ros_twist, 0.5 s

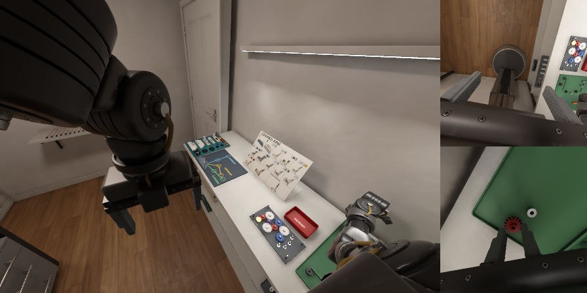R 226 -774 45, 0 0 -100, -85 53 0, 26. L 316 -1 537, 0 0 -100, 0 -100 0, 110. Base. Head -23 34. Camera 132 -35 799, 76 -32 -57, -39 -92 0

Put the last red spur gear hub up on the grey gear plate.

right_twist: {linear: {x: 0.001, y: 0.001, z: -0.035}, angular: {x: 0.00, y: 0.00, z: 0.00}}
right_gripper: {position: 0.026}
left_twist: {linear: {x: 0.000, y: 0.000, z: 0.000}, angular: {x: 0.00, y: 0.00, z: 0.00}}
left_gripper: {position: 0.110}
cmd_vel: {linear: {x: 0.000, y: 0.000}, angular: {z: 0.000}}
head: {pan: 0.00, tilt: 0.00}
